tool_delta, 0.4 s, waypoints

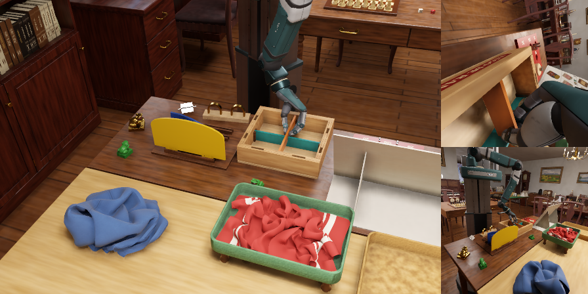R 184 914 1227, -26 83 -49, 94 10 -33, 0, tips 15 39 124, 20 55 125, 4 55 125. Base. Camera 972, -3 62 78, 100 5 0

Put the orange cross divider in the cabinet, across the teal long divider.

R504501508500500500501t500519493i500486495m500495498 B500500500
